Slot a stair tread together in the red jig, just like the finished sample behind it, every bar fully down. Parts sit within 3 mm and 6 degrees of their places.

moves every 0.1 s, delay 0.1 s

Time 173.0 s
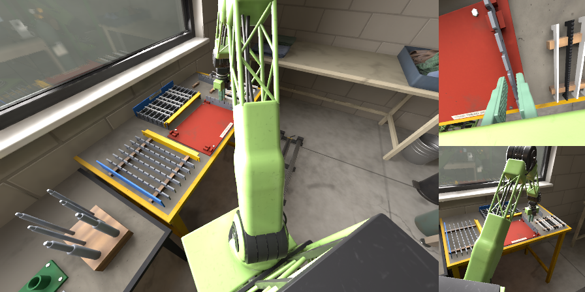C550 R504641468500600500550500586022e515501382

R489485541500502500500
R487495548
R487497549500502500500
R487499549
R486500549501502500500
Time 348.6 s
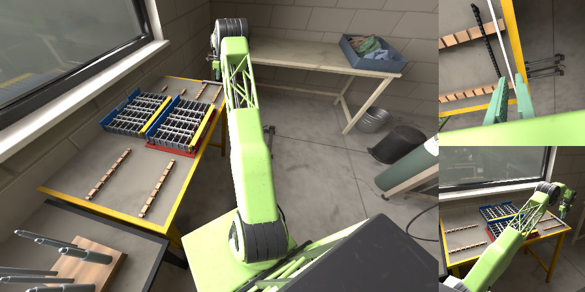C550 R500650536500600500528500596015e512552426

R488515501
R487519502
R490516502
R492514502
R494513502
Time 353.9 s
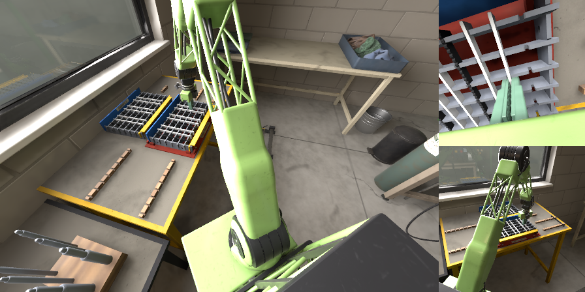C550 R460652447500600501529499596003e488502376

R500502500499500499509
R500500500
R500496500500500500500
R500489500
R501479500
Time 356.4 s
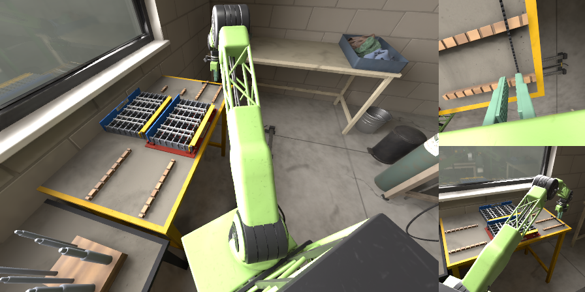C550 R498649528500600500529500596015e511544421

R502505505
hold
R500500500
hold
R499501500
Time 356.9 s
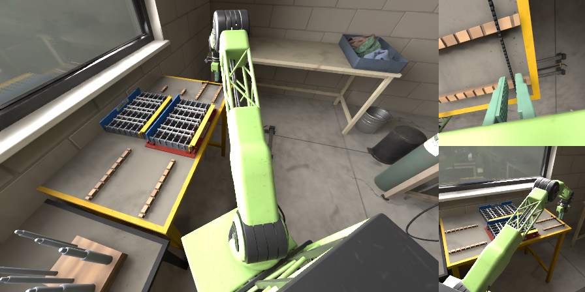C550 R498651530500600500529500596015e511546422

R495507501
R490515502
R488519503
R489517502
R491514502
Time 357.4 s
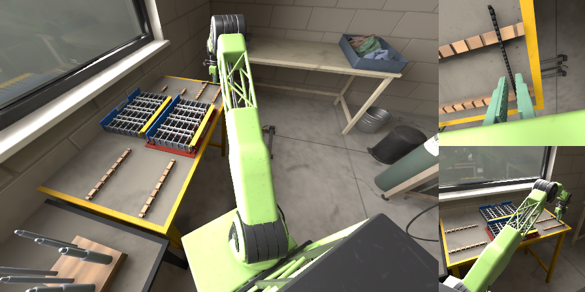C550 R493658531500600500529500596015e508550425

R494512502
R497507501
hold
hold
R500501500500500500485
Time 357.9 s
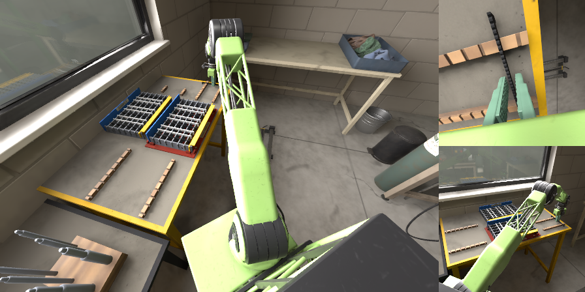C550 R492661531500600500529500596015e507552426

hold
hold
hold
hold
hold
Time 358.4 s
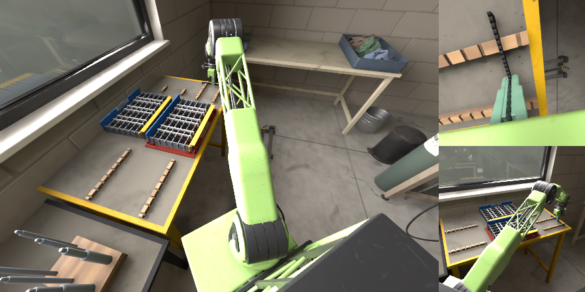C550 R492661531500600500529500596003e507553426

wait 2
R500489500
R500476499
R499463497
R496459491
R491467476
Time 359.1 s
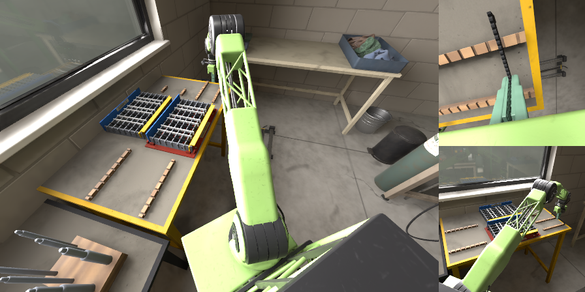C550 R492649530500600500529500596003e507545421

R485481460
R482492453
R482496451
R482499451
R482499451
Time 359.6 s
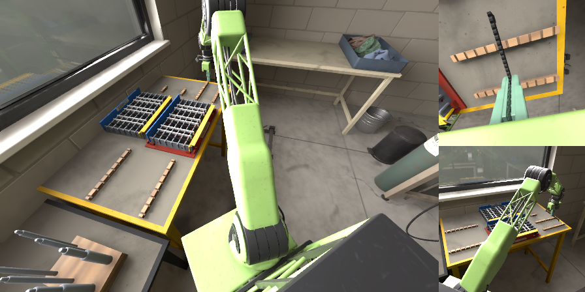C550 R482642504500600501529499596003e502524404

R482499451
R482499451
R482499451
R481499452
R482499452
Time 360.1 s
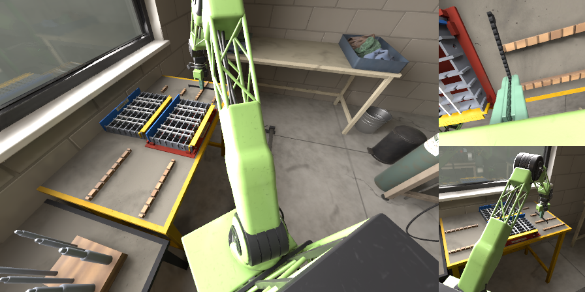C550 R472642480500600501529499596003e496509388

R482500452
R484501457
R487503464
R491506475
R494507486
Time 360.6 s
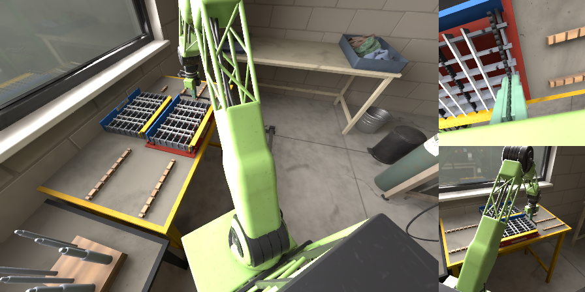C550 R463643457500600501529499596003e492501377

R497505494
hold
hold
hold
R500504500
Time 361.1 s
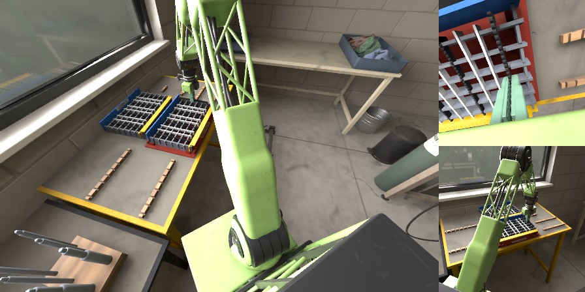C550 R462645454500600500529500596003e491501376

R500508500
R500511501
R500511500
R500511500
R500510500
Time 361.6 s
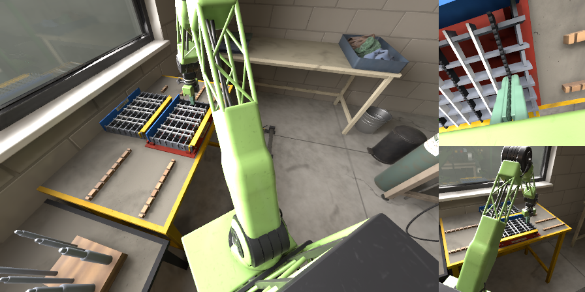C550 R462651455500600500529500596003e490503379

R500508500
R500506500
R501503500
hold
hold
hold
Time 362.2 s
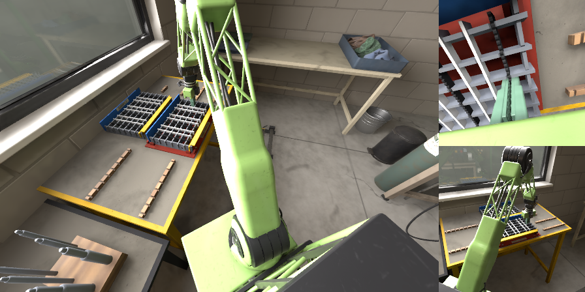C550 R462653455500600500529500596003e490505381

R500501500500500500510
R500501500500500500509
R500500500
R500497500
R500489500
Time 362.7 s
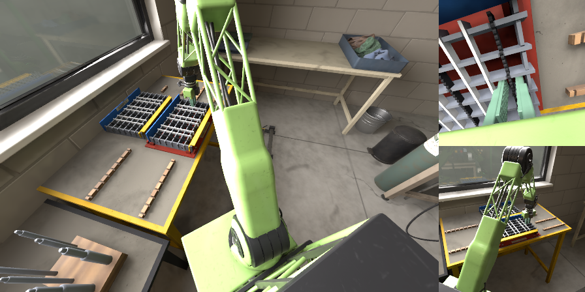C550 R462652454500600500529500596015e490504380

R500481500
R500469500
R500461500
R500456500
R500456500
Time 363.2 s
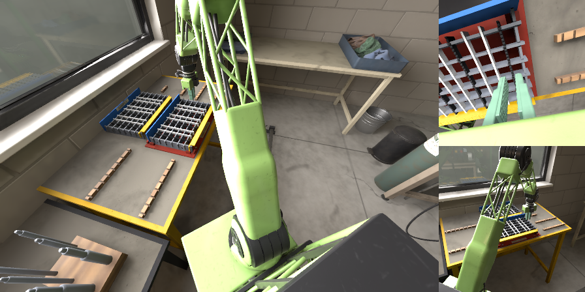C550 R462634454500600500529500596015e493497371

R500461500
R500468499
R499477500
R500486500
R500494500
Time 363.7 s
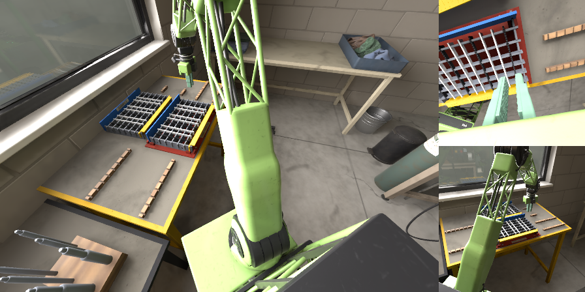C550 R462619454500600500529500596015e496491364

R500498500
hold
hold
hold
hold
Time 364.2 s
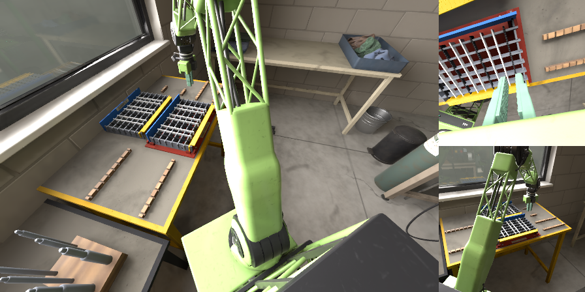C550 R462618454500600500529500596015e496491364

hold
hold
hold
hold
hold
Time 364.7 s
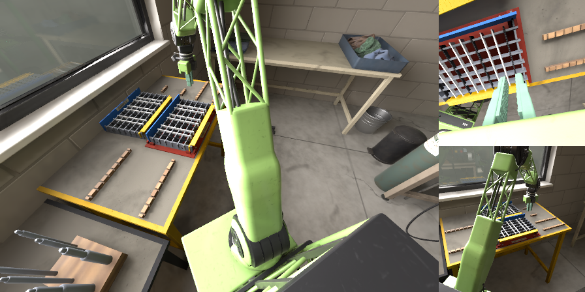C550 R462618454500600500529500596015e496491364

done
